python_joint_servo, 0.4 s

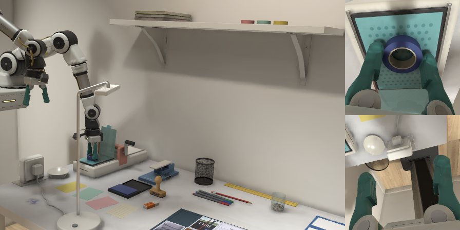R joints -36 22 -2 103 1 55 34, 399 53 353, 0 0 -100, 0 -100 0, 72. L joints 18 60 -7 105 21 17 29, 398 331 83, 0 0 -100, -95 33 0, 45. Torso joints 751. Camera 1640 -802 627, -57 79 -21, 80 59 5
right.servo_j([-0.624, 0.379, -0.030, 1.803, 0.013, 0.960, 0.589])
right.gripper.move(0.072)
left.servo_j([0.315, 1.040, -0.117, 1.830, 0.368, 0.290, 0.511])
left.gripper.move(0.045)
torso.move(0.751)

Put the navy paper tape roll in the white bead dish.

left.servo_j([0.204, 0.913, -0.177, 1.973, 0.483, 0.296, 0.721])
left.gripper.move(0.039)
